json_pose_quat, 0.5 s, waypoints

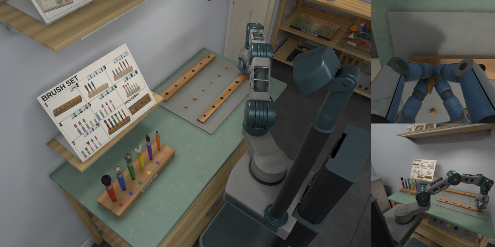R 468 -540 54, 0 0 -100, 70 71 0, 6, tips 0 -13 156, 11 0 156, 0 13 156, -16 0 157. Base. Camera -86 751 1184, 39 -52 -76, -80 -60 0
{"arm": {"position": [0.468, -0.540, 0.054], "rotation": [0.001, 0.381, 0.925, 0.001], "gripper": 0.006, "thumb": [0.000, -0.013, 0.156], "index": [0.011, 0.000, 0.156], "middle": [0.000, 0.013, 0.156], "ring": [-0.016, 0.000, 0.157]}, "base": [0.000, 0.000, 0.000]}

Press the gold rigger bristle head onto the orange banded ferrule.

{"arm": {"position": [0.467, -0.515, 0.121], "gripper": 0.000, "thumb": [0.000, 0.003, 0.147], "index": [-0.014, 0.000, 0.140], "middle": [0.000, -0.013, 0.140], "ring": [0.012, 0.000, 0.140]}}
